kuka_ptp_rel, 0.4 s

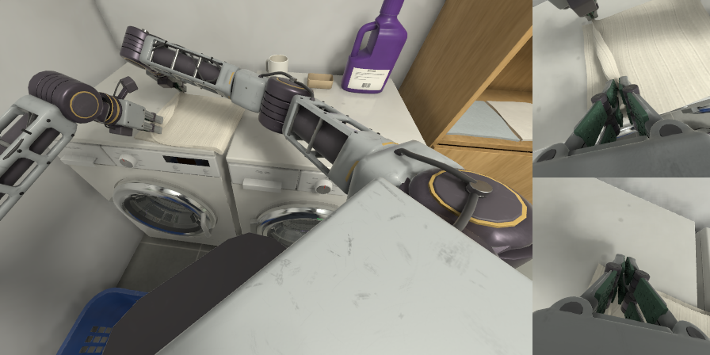R joints 80 17 -67 53 28 -86 71, 859 -247 56, 53 -45 -72, -65 -76 0, 3. L joints 71 21 -65 90 61 -66 14, 679 -88 55, 45 -51 -74, -75 -66 0, 7. Torso joints 192. Camera 88 -47 422, 50 -38 -78, -61 -79 0

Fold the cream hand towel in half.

R: PTP_REL {A1 1.24, A2 -4.00, A3 0.04, A4 -7.14, A5 -0.65, A6 2.99, A7 -0.94}
R: GRIP(0.0)
L: PTP_REL {A1 0.65, A2 -0.47, A3 0.36, A4 -2.95, A5 1.16, A6 -0.08, A7 -2.76}
L: GRIP(7.7)
